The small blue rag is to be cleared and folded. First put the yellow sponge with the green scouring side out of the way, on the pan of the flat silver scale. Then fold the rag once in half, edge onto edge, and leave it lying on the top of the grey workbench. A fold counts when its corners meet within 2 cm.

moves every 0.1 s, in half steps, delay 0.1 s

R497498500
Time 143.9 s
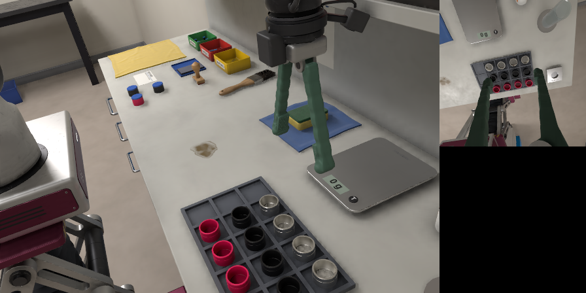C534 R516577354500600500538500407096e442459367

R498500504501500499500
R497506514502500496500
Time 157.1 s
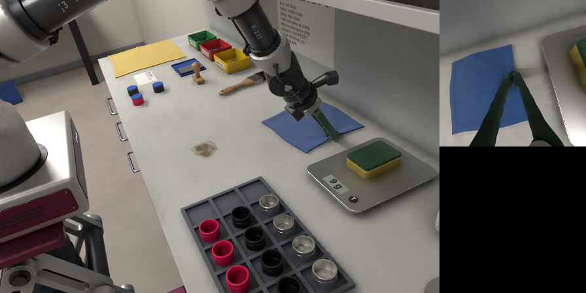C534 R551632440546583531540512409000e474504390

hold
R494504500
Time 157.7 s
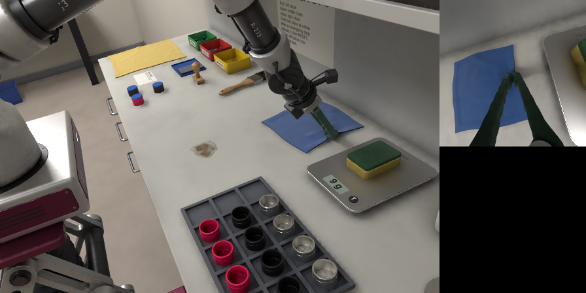C534 R551630441546583531540512409000e474504391

R493476507
R496486501
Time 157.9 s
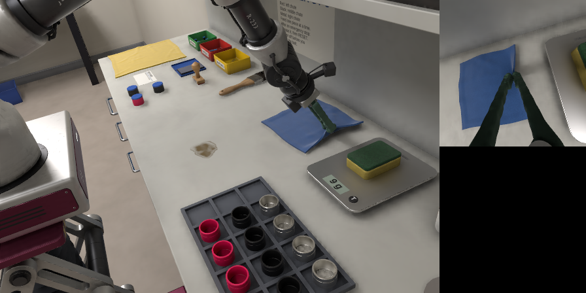C534 R550627443546583531540512409000e473501392

R497494500
hold
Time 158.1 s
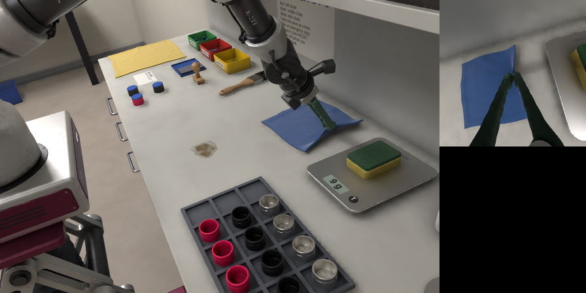C534 R550626443546583531540512409000e472499392

hold
hold
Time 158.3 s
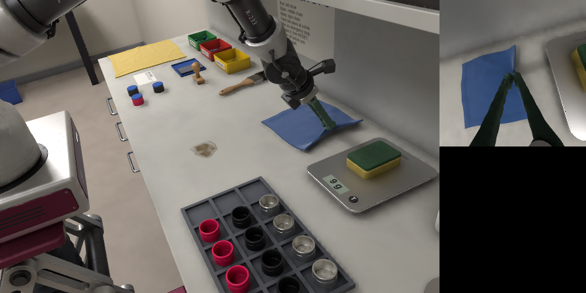C534 R550626443546583531540512409000e472499393

hold
hold
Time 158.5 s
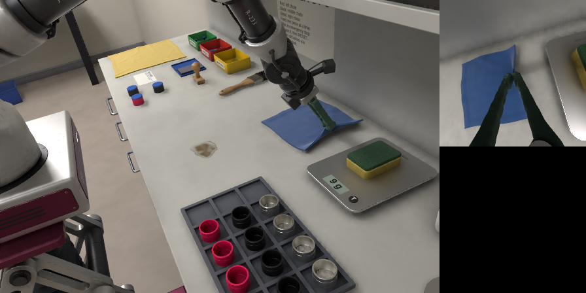C534 R550626443546583531540512409000e472499393

hold
hold
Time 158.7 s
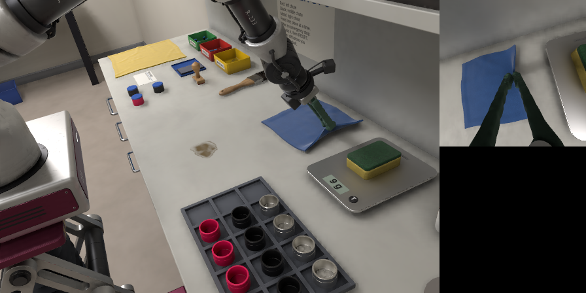C534 R550626443546583531540512409000e472499393

hold
hold
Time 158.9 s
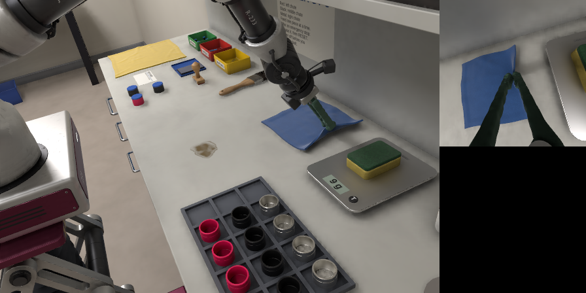C534 R550626443546583531540512409000e472499393

hold
hold
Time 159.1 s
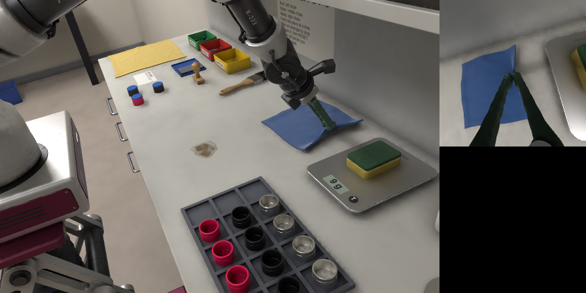C534 R550626443546583531540512409000e472499393

hold
hold
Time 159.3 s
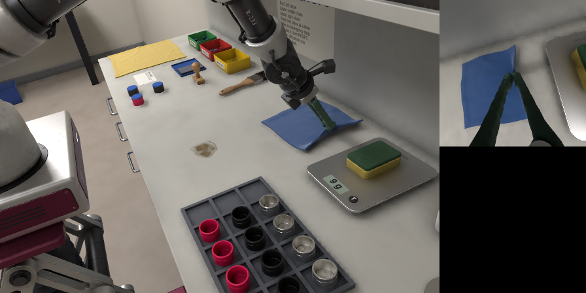C534 R550626443546583531540512409000e472499393

hold
hold
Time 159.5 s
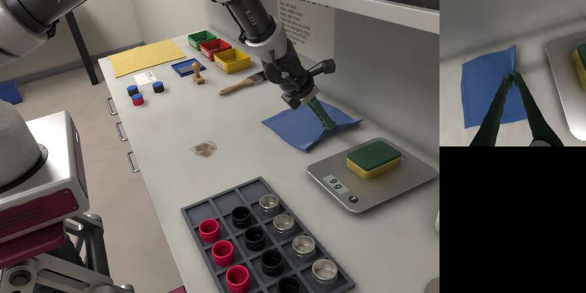C534 R550626443546583531540512409000e472499393

hold
hold
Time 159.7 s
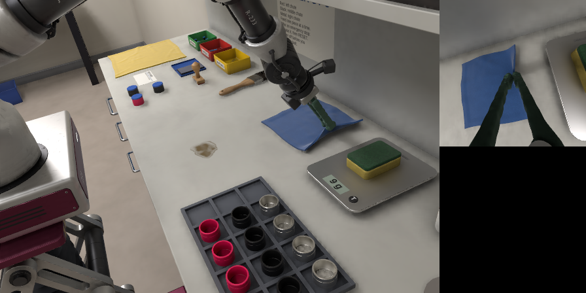C534 R550626443546583531540512409000e472499393

hold
hold
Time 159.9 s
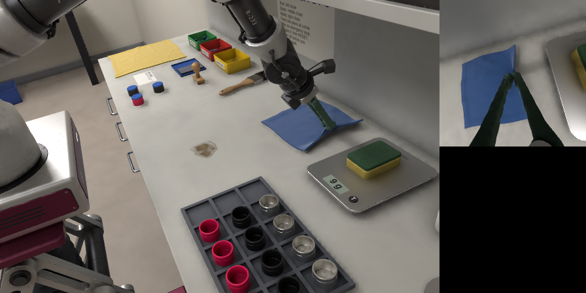C534 R550626443546583531540512409000e472499393

hold
hold
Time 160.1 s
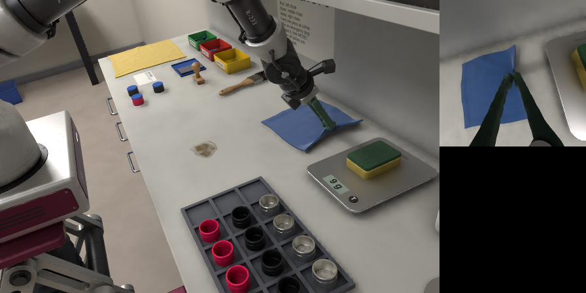C534 R550626443546583531540512409000e472499393

hold
hold
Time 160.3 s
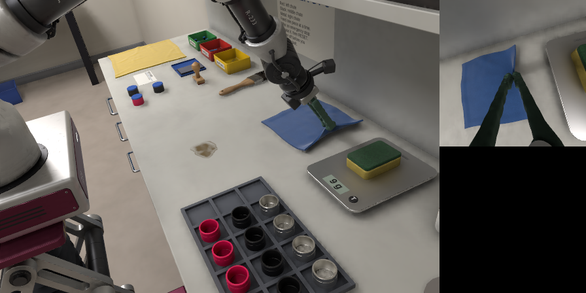C534 R550626443546583531540512409000e472499393

hold
hold
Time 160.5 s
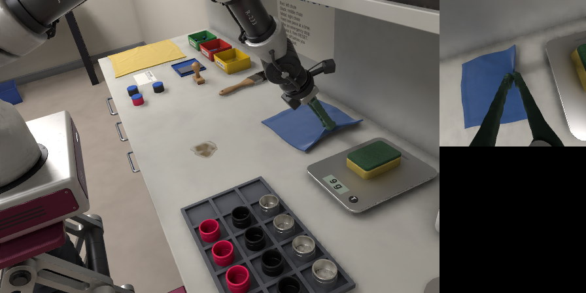C534 R550626443546583531540512409000e472499393

hold
hold
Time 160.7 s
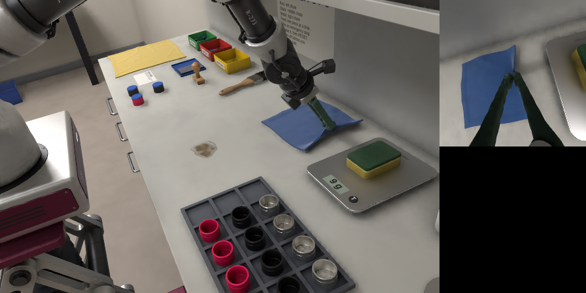C534 R550626443546583531540512409000e472499393

hold
hold
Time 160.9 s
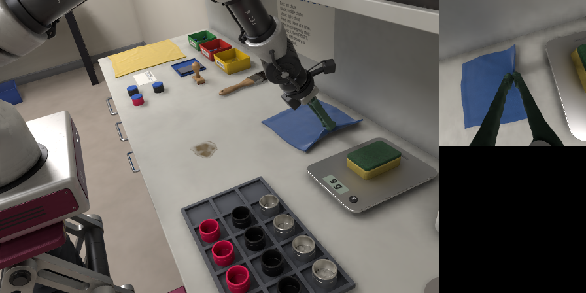C534 R550626443546583531540512409000e472499393

hold
hold
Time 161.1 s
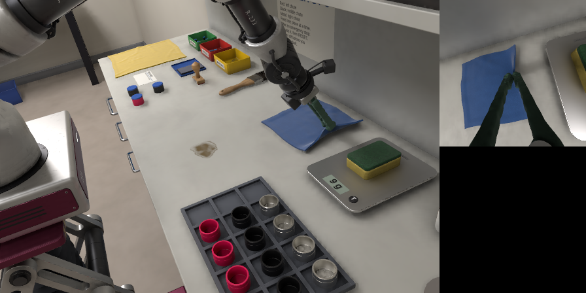C534 R550626443546583531540512409000e472499393

hold
hold
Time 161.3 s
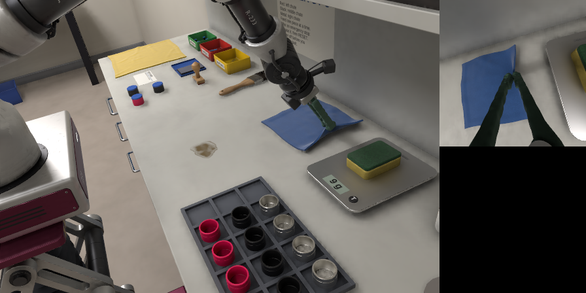C534 R550626443546583531540512409000e472499393

hold
hold
hold
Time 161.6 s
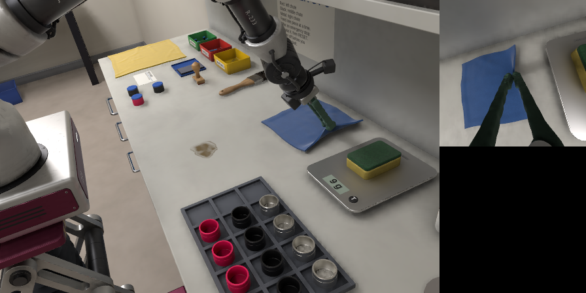C534 R550626443546583531540512409000e472499393

hold
hold
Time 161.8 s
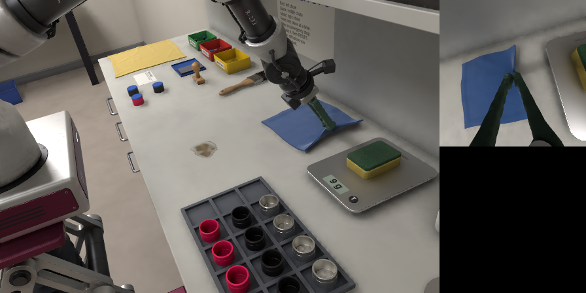C534 R550626443546583531540512409000e472499393

hold
hold
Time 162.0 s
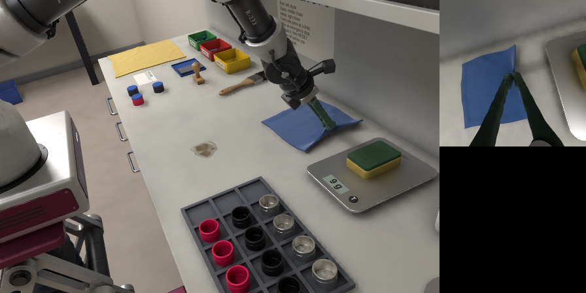C534 R550626443546583531540512409000e472499393

hold
hold
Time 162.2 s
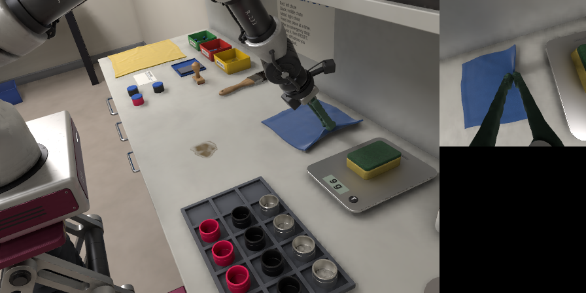C534 R550626443546583531540512409000e472499393

hold
hold
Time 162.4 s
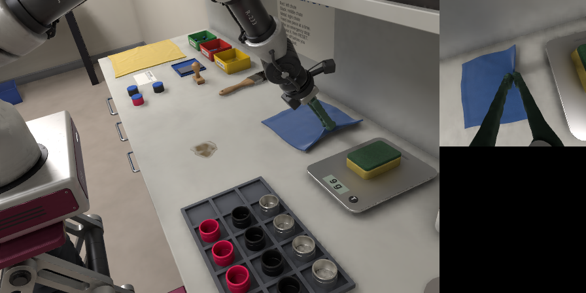C534 R550626443546583531540512409000e472499393

hold
hold
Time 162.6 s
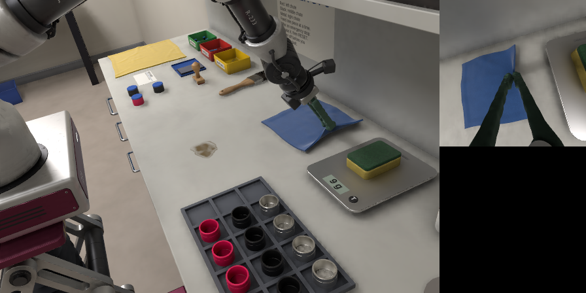C534 R550626443546583531540512409000e472499393

hold
hold
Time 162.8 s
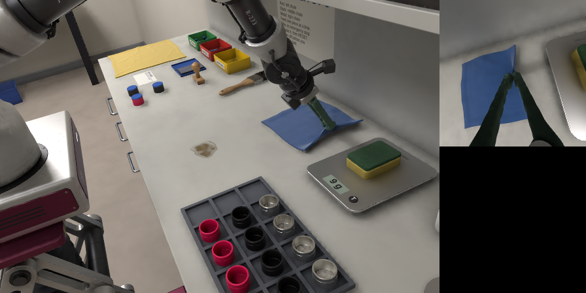C534 R550626443546583531540512409000e472499393

hold
hold
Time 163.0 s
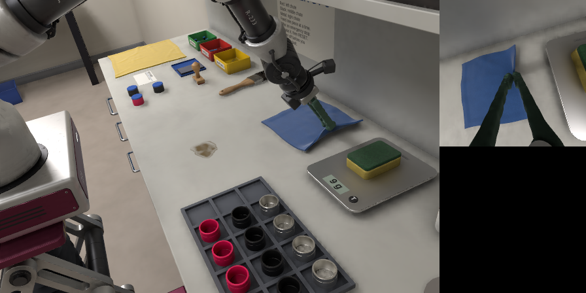C534 R550626443546583531540512409000e472499393

hold
hold
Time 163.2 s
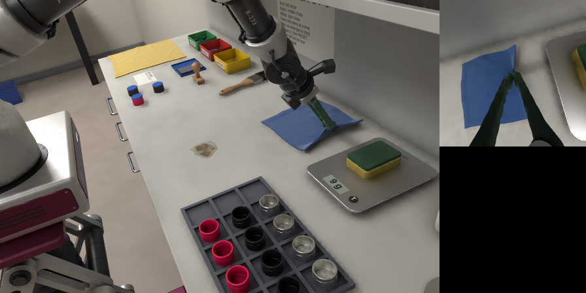C534 R550626443546583531540512409000e472499393

hold
hold
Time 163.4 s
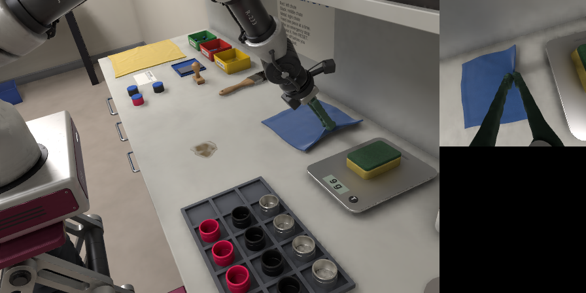C534 R550626443546583531540512409000e472499393

hold
hold
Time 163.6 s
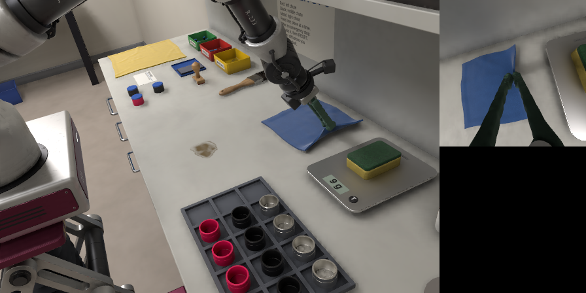C534 R550626443546583531540512409000e472499393

hold
hold
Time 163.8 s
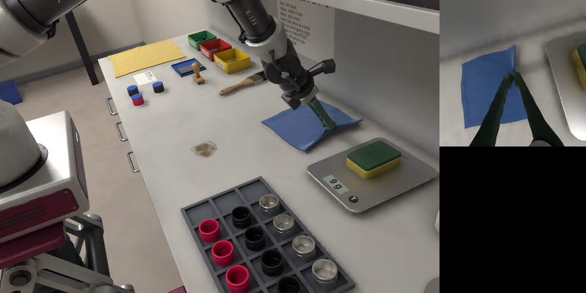C534 R550626443546583531540512409000e472499393

hold
hold
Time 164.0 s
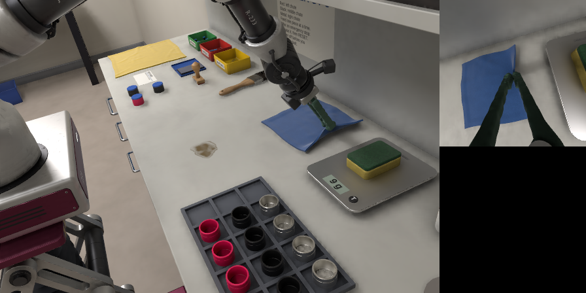C534 R550626443546583531540512409000e472499393

hold
hold
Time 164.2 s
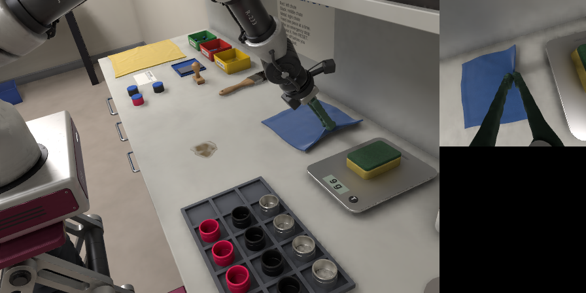C534 R550626443546583531540512409000e472499393

hold
hold
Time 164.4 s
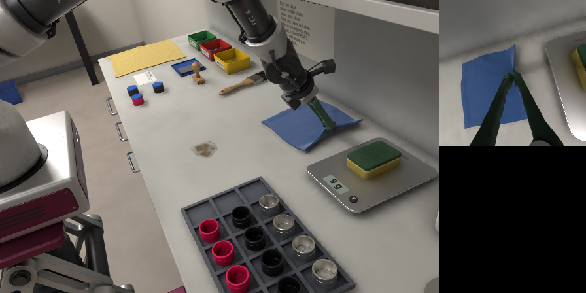C534 R550626443546583531540512409000e472499393

hold
hold
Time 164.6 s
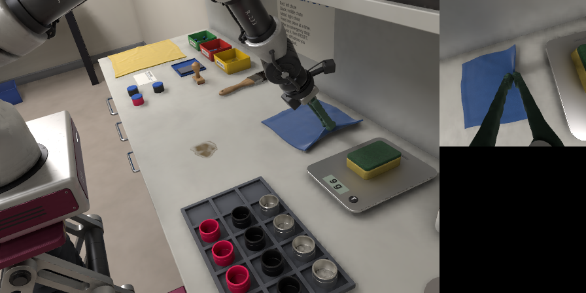C534 R550626443546583531540512409000e472499393

hold
hold
